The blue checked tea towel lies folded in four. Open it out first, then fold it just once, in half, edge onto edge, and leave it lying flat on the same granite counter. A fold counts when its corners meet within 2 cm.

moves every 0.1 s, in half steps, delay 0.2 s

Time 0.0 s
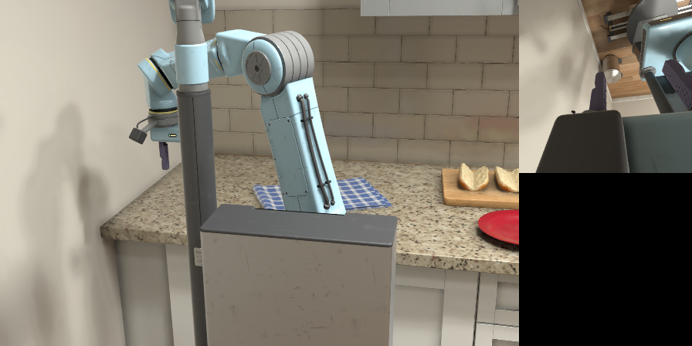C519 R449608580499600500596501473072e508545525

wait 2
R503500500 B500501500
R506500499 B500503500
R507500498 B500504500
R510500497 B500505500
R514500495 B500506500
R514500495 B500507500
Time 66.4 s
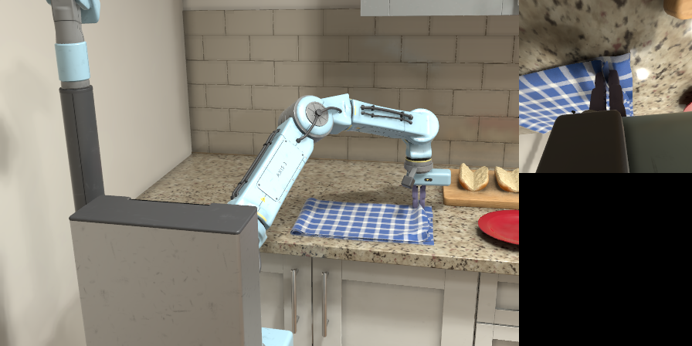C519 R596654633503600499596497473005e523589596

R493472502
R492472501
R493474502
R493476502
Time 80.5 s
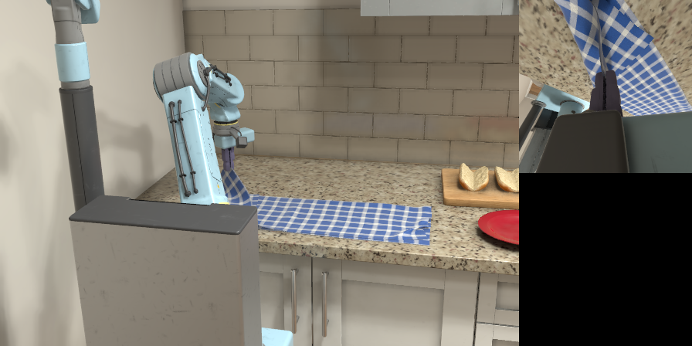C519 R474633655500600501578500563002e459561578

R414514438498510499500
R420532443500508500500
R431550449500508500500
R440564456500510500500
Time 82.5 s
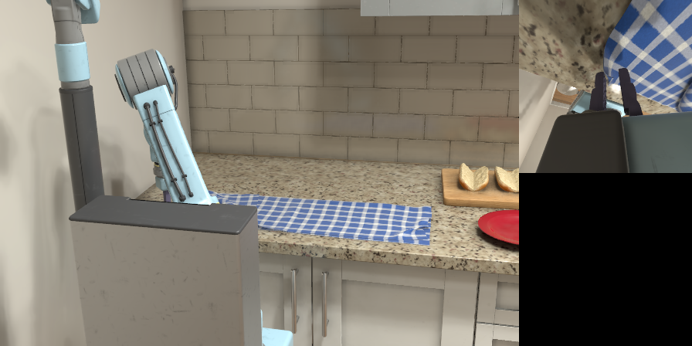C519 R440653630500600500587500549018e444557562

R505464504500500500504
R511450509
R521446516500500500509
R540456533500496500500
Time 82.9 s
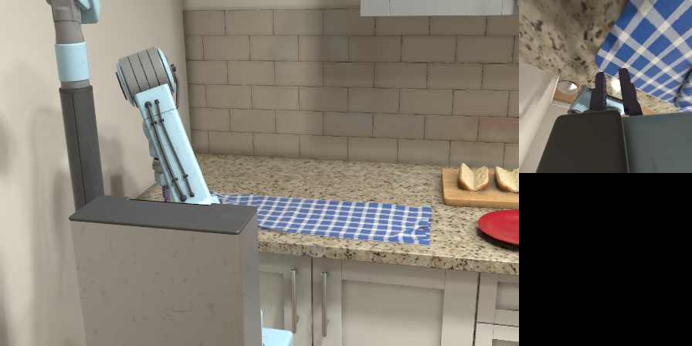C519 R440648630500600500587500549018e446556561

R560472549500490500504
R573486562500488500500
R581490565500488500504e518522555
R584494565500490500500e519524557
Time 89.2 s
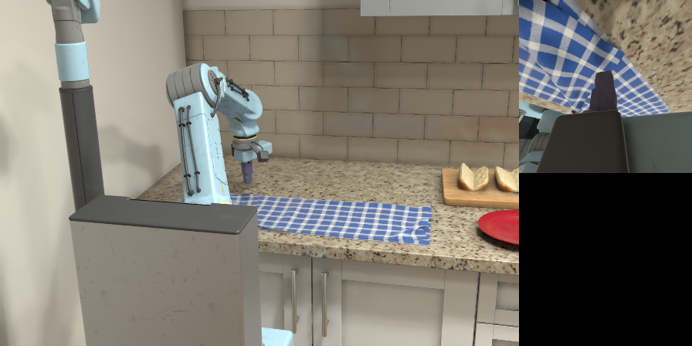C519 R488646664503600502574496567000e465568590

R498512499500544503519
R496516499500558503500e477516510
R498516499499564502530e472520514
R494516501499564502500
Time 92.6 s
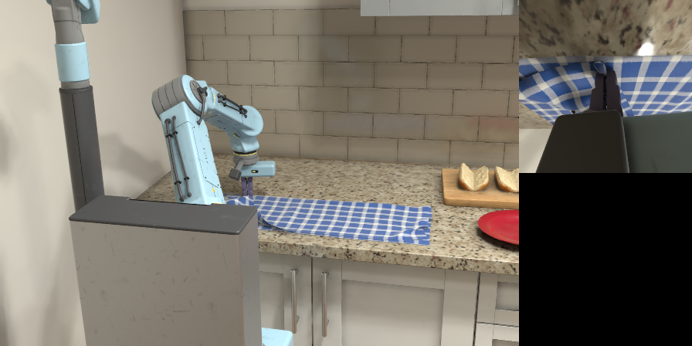C519 R487657664500600500600500493002e456576595

R494472501
R493474499
R494474501
R493474502e494496495
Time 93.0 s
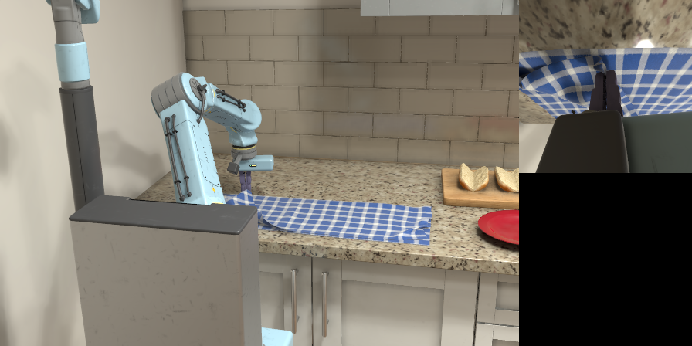C519 R486652664500600500600500494002e456574594

R494478501
R496488499
hold
hold
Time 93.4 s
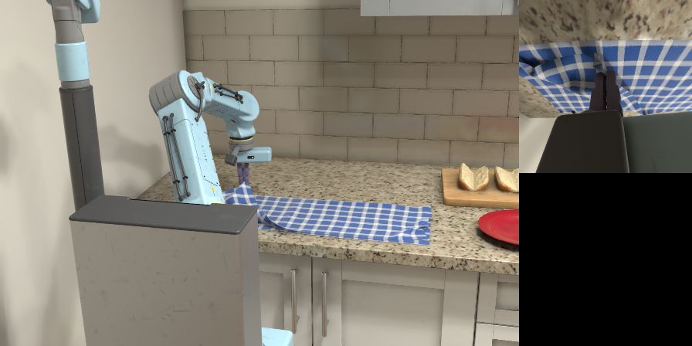C519 R485647664500600500600500494002e455573592

hold
hold
R507488513500484500500
R514476528500468500500
R516464548503456500500
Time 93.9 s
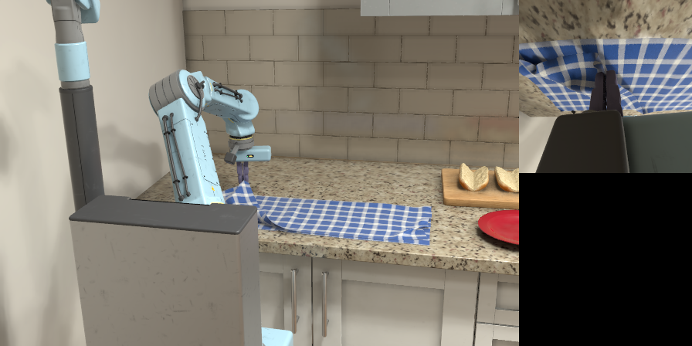C519 R485645665501600500600499498002e456573592

R509456560507450501500
R497450576517450498500
R484450589524454496500
R475458597528458494500
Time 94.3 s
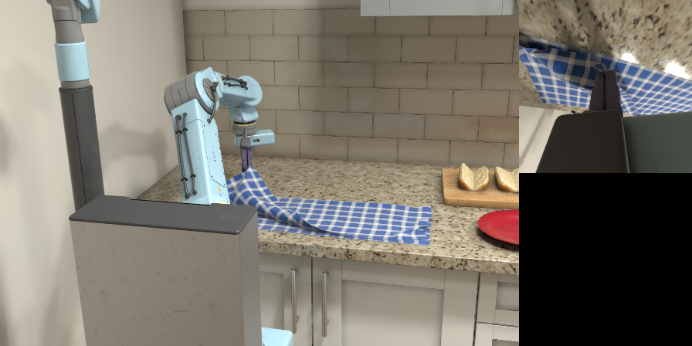C519 R487638675500600504596498529002e463575596

R472472605531458493500
R469490605532458492500
R465504607531458489500
R465522604533458487500
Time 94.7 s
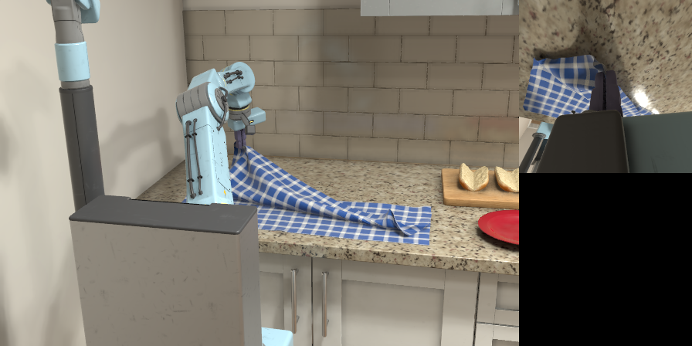C519 R481629699501596527579482559002e468585605

R466538600533458487500
R468554587529460485500
R471568571525462481500
R476568547516466482500
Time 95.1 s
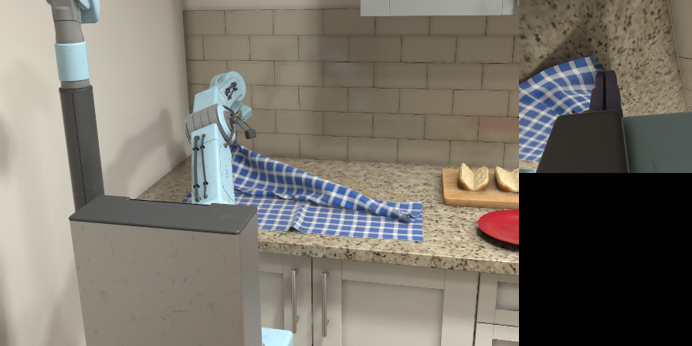C519 R475635718499589546558463573002e470596613

R482566529509470485500
R489556517504476488500
R491544511502482491500
R495526506501490493500
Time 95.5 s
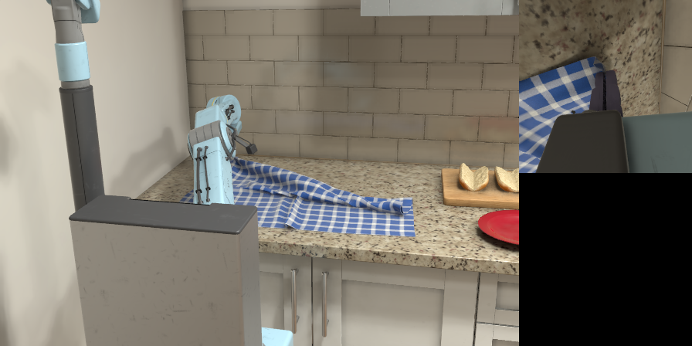C519 R471650727498584554532449580002e470608618

hold
R498500499
hold
hold
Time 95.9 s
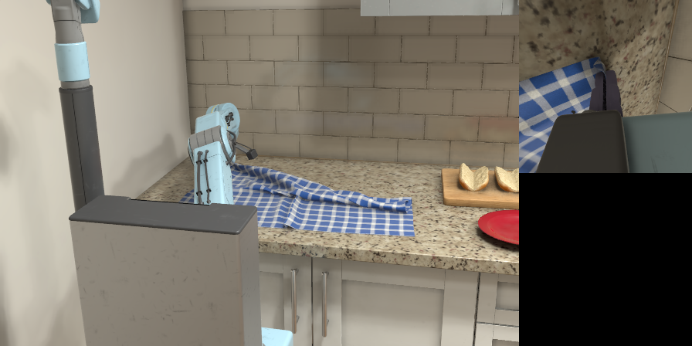C519 R470653728498584554527448581002e470610619

R500500500500500500512
hold
R500498500
hold
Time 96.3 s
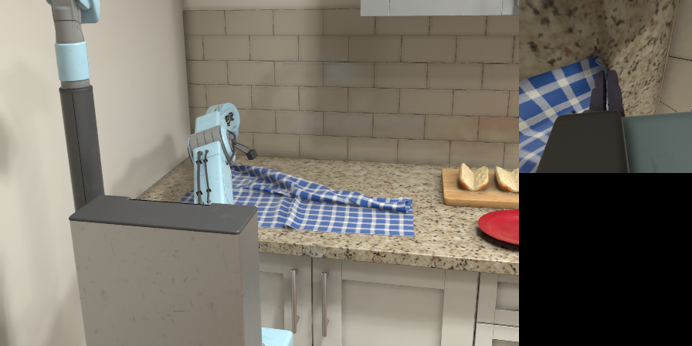C519 R470653728498584554527448581006e470610619

R500498500500500500503
R500498500
R500496500
R500496500
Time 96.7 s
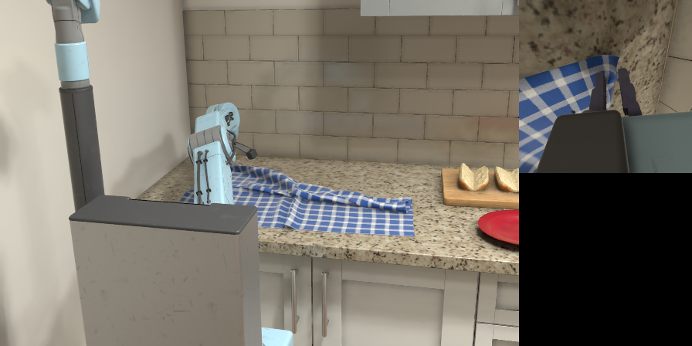C519 R470653728498584554527448581017e470610619

R500492500500500500503
R501476496e494492495
R503460490
R506444479499502502500
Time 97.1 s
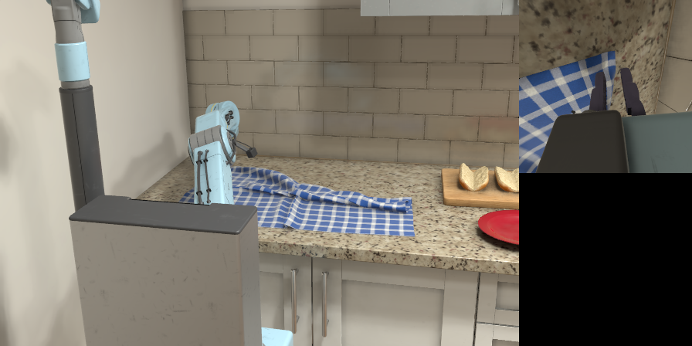C519 R470651728498584554527448581020e470610619

R517440468496510505504
R534450446488532509500
R549462427482552514500
R555470416478560516500
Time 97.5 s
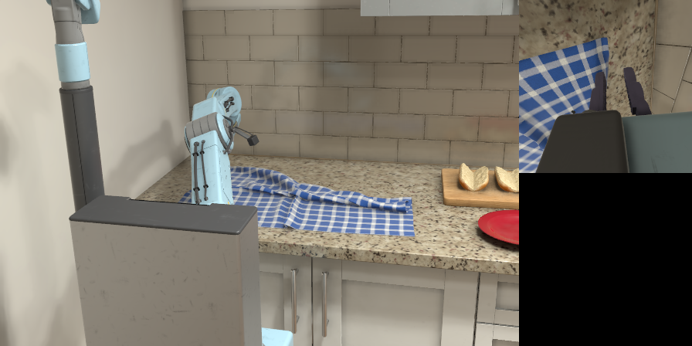C519 R473640722499585553534451580024e469601615

R559472411478562516505
R560474410477562517500
R559474407477562517500
R560474410475562516500
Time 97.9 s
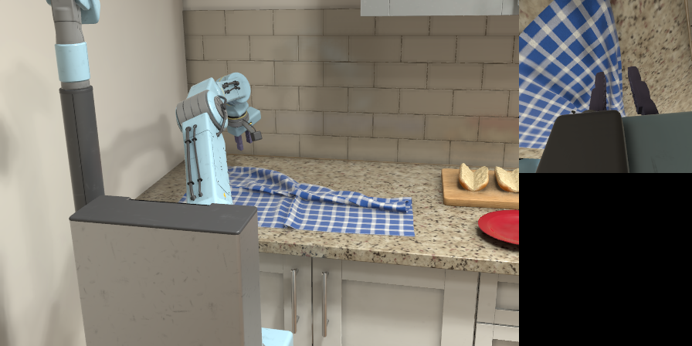C519 R486633702508593535575471560029e467584604

R557474407475562516504e506472476
R558476408477562517500e509474479
R554478410477562517500
R558484408478564516500
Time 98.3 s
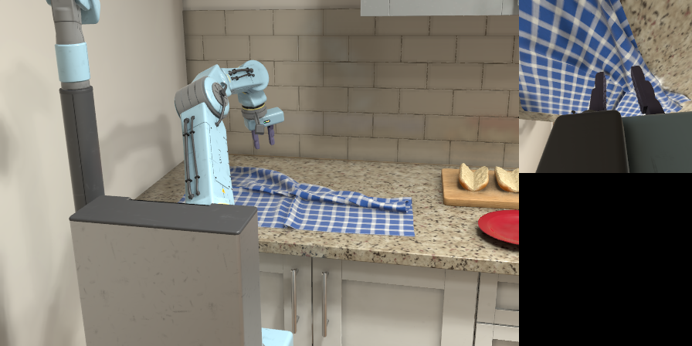C519 R499627682507599514597490523033e468577598

R557492410482564514500
R556498412489564507500
R559502411496566502503
R558508408499568502500e489472466
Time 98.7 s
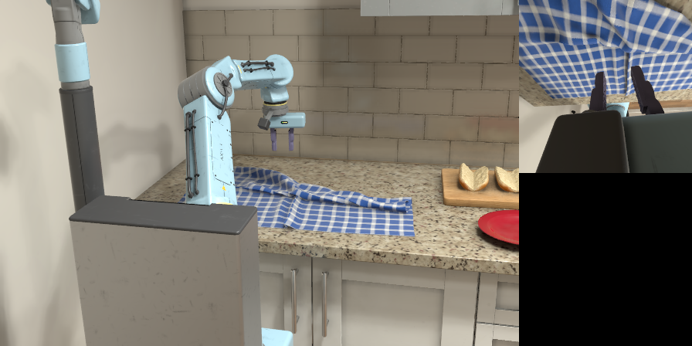C519 R511625663500600501597500476033e471570592

R559514411500568500500
R559518414498568499500
R559518411498568499500
R557518413498566499500
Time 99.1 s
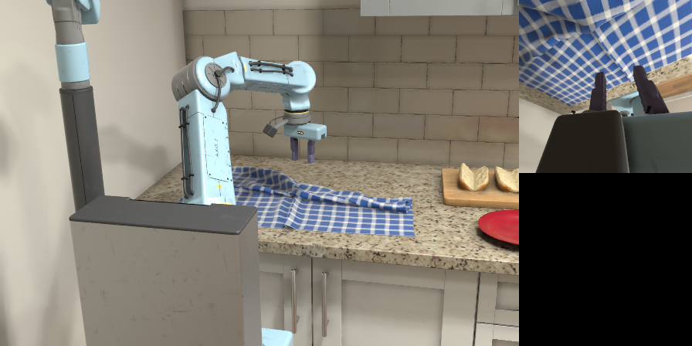C519 R524628643500600501573501431036e469564585

R557516413498566499500e500496497
R560516412500568500500e502502504
R558518416500566500500
R556518414498564499500
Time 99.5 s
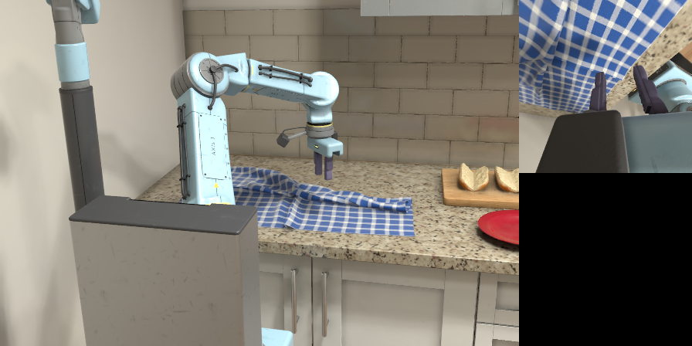C519 R537632625500600501530501405036e469563584

R552514424498558499500
R540510442500546500500
R525508461500530500500
R511504483
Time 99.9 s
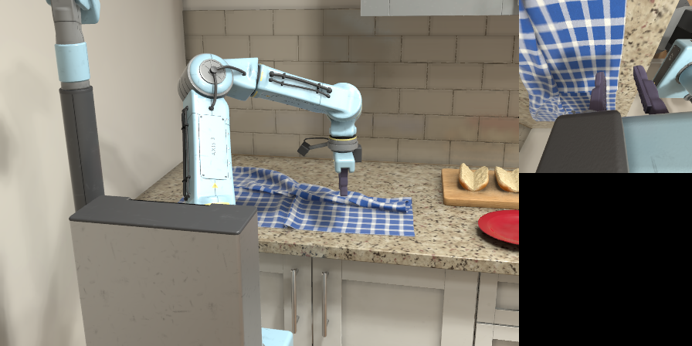C519 R547635610500600500491500400036e471564585

hold
R500500500
hold
R503500502500494500496
R513502513500474500500e516500502
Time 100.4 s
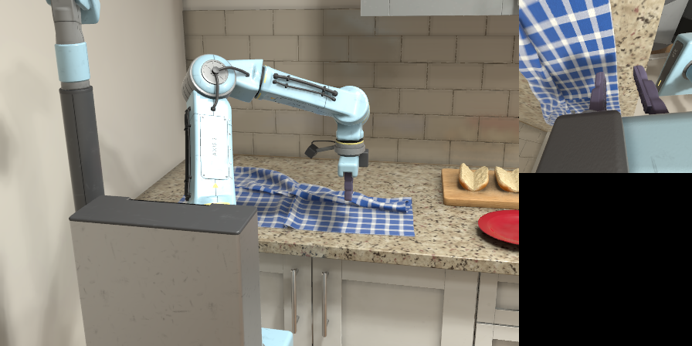C519 R549635606500600500482500402036e473564586

R523506523500454500494
R528508532500440500500
R530506533500434500496
R533506533500434500500
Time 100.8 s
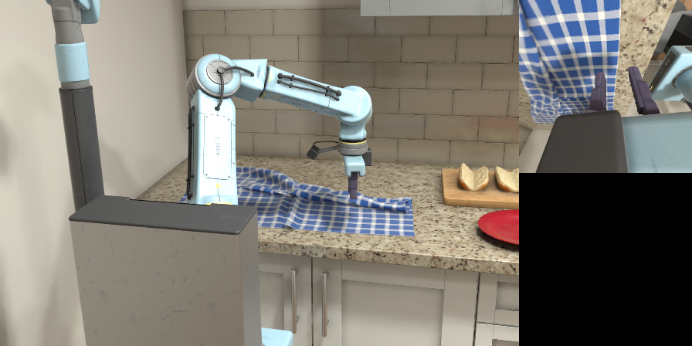C519 R553636610500600500506500400029e479564586

R533506533500432500497e545506504
R531508534500432500500
R530508536500434500496
R533506533500434500500
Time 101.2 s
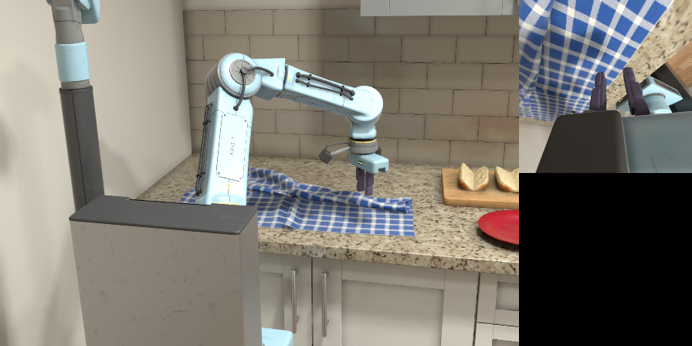C519 R559637616500600500549500413022e487564586

R533506533500432500497
R531508534500432500500
R533508533502434501496e541518509
R533508533502432501500
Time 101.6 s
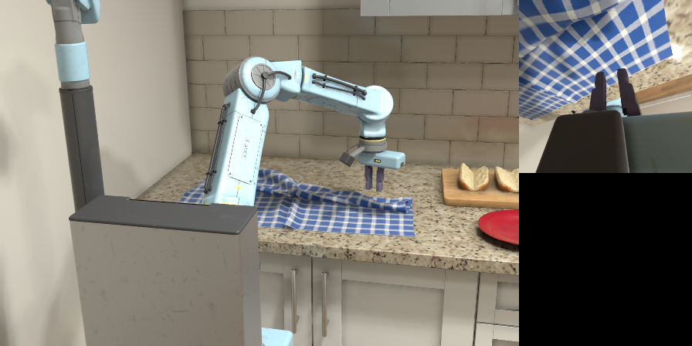C519 R566639625500600499588500453015e499567587

R530508533500432500500
R530508533500432500500
R531508534502432501496
R533508533502432501500
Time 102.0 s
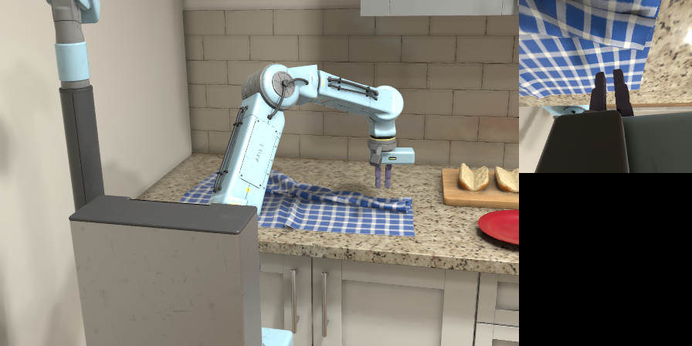C519 R572640631500600499600500496011e506571588

R533508533501434498495
R530512530500434500500
R526518525500440500500e533532510
R521528519502464501500
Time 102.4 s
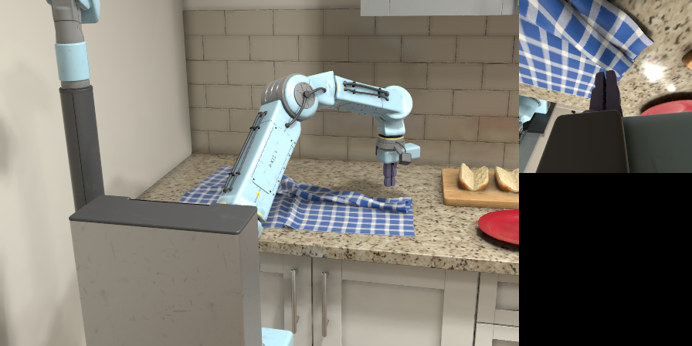C519 R580642639500600500586500551000e519578590

R515536514502484501500
R512546507
R508546496
R500528480
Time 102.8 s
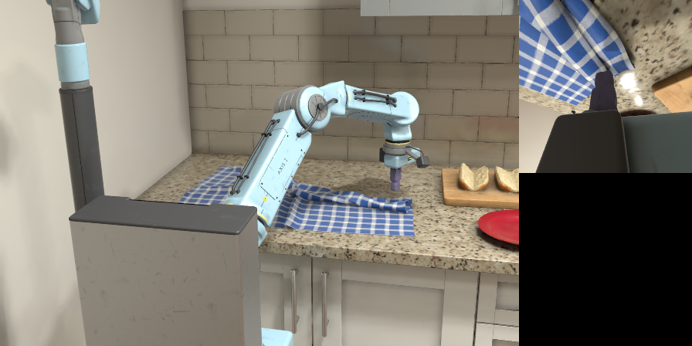C519 R584648643500600500571500570000e523583592

R493510467
R489502459
R489502459
R489500456
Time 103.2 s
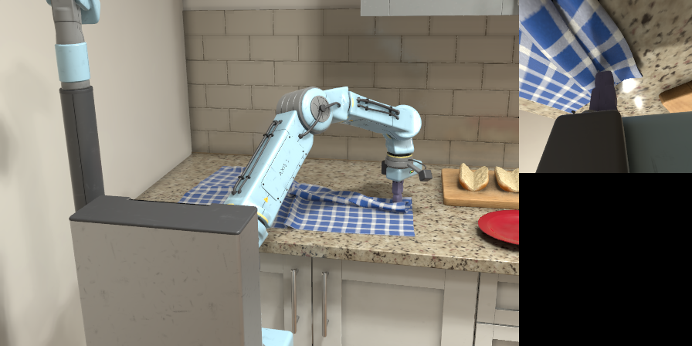C519 R584654638500600500571500570000e522580590

R490500457
R491502460
R492502468
R495500484
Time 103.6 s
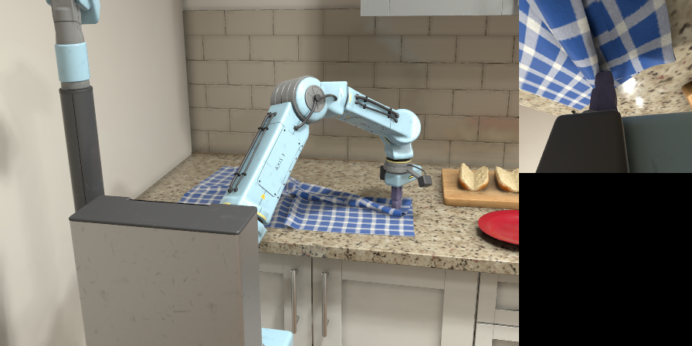C519 R582655629500600500571500570000e520574585

hold
hold
hold
R500500503501500498514
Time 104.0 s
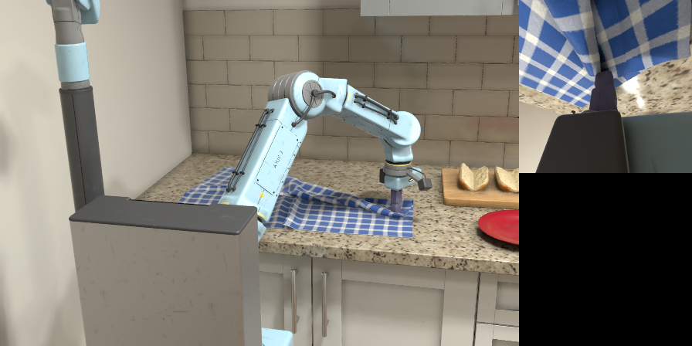C519 R581655626500600500571500570000e519573583

R501500506501500498526
R502498507e495504509
R502500507500500500521
hold
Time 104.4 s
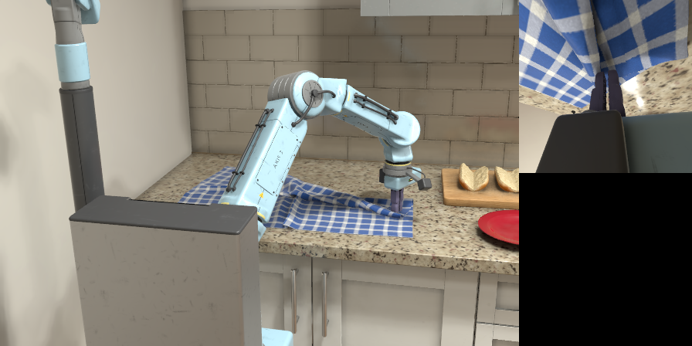C519 R581655626500600501571499570017e519573584

R500502500
R500506500
R500510500
R500514500
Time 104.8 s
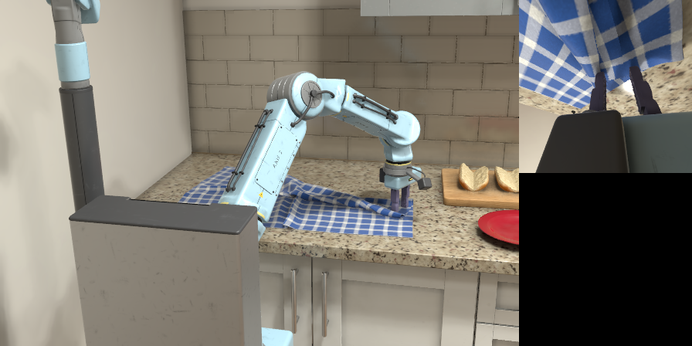C519 R581655627500600501571499570031e518573585

R500514500
R500512500
hold
R499508502500500500492
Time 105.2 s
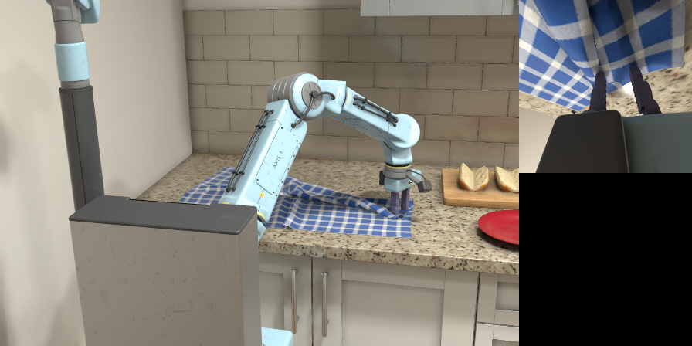C519 R581657627501600501571499570031e519574585

hold
hold
R500508500
R500508500500500500492
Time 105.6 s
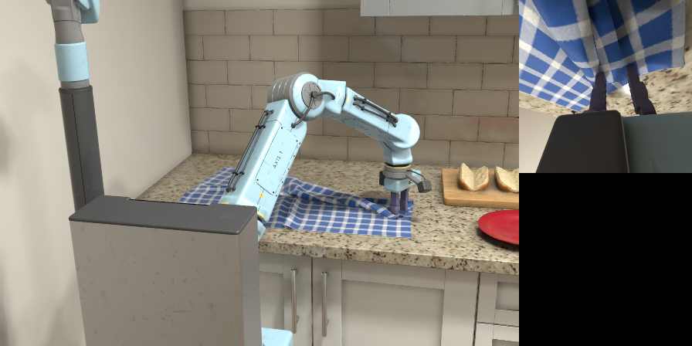C519 R581657627501600500571499570023e519574585

hold
hold
hold
R499508502500500500494
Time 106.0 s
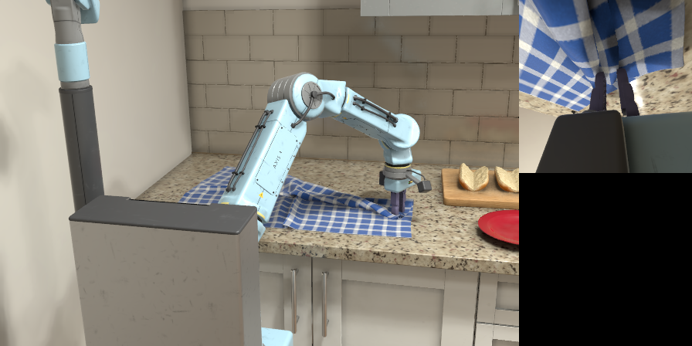C519 R581657627501600500571499570015e519574585

hold
hold
hold
R500508500500500503491
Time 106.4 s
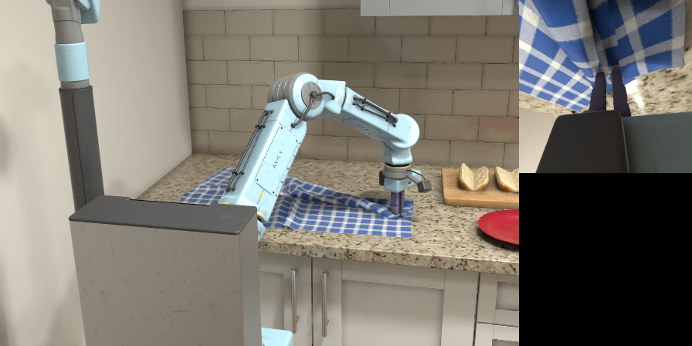C519 R581657627501600500571499570009e519574585

hold
R500508500500500500500
hold
hold
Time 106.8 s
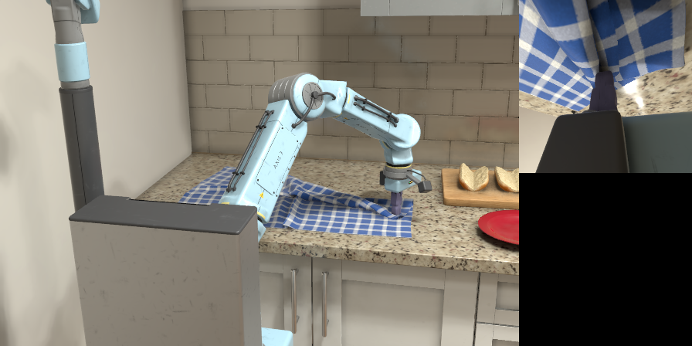C519 R581657627500600500571500570000e519574585

hold
R499506502
hold
R499500502
R500490503
R501480506
R502472507
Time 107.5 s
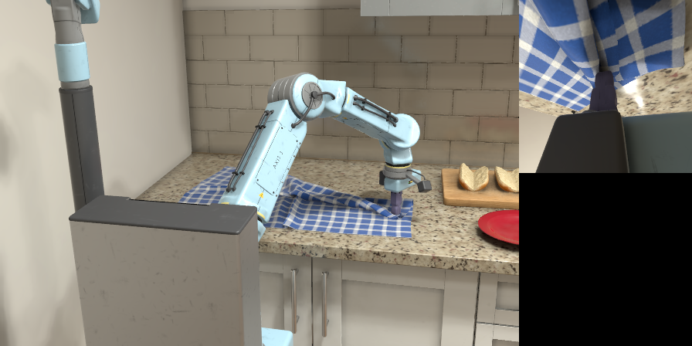C519 R581656627500600500571500570000e519574585

R502470507
R504472505
R502472504
R501474506
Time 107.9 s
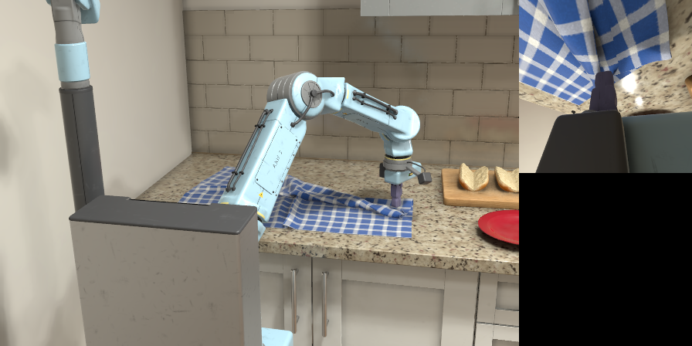C519 R582650629501600500571499570000e518573584

R501482506
hold
R500498500
hold
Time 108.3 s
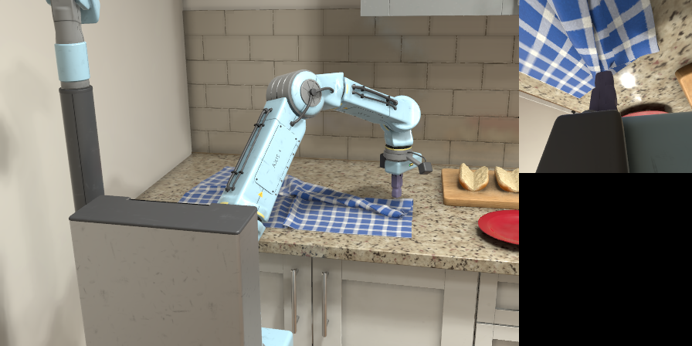C519 R582646629501600500571499570000e518572584

R500500500
R502506501500512500510
R503512502500534500500
R502516504500550500520
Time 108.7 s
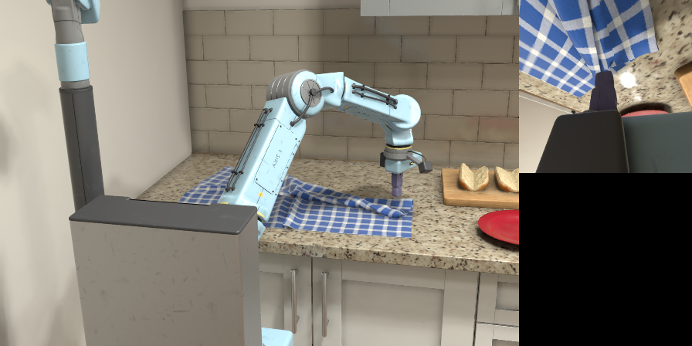C519 R582645629501600500571499570000e518572584

R504520505500560500500
R502524504500558500506e492520527
R503528502500546500500e492520524
R500526497500530500500
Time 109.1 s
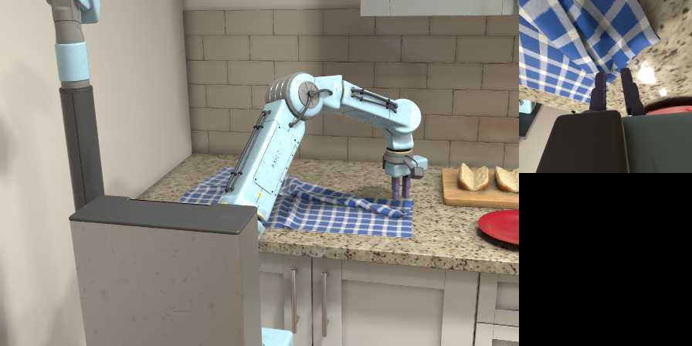C519 R582649630500600500590500543020e518575587

R497522488
R495520484
R494520488500500500500
R498518493
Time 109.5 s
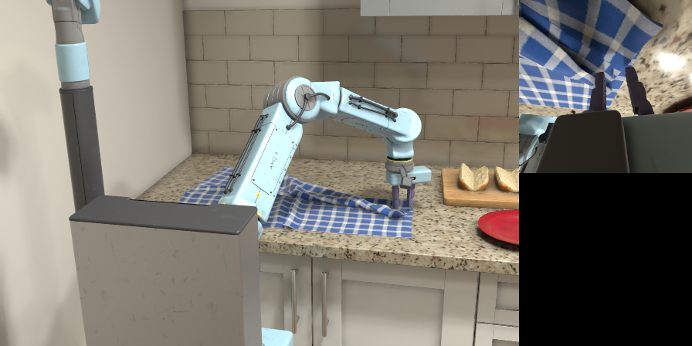C519 R582655629500600500598500520026e516577590

hold
R498506499500500500494
hold
hold
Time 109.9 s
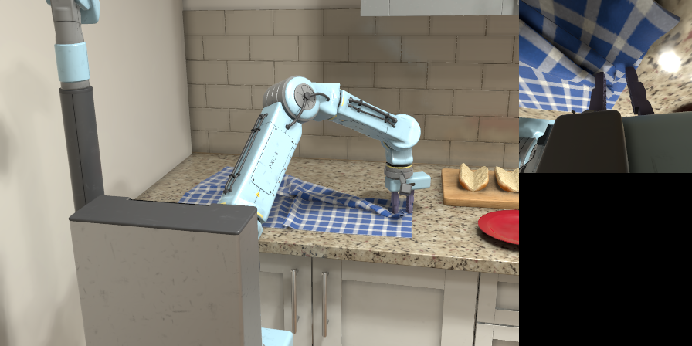C519 R582657628500600500598500520026e516577590

R500506500
R500506500499500502493
hold
hold
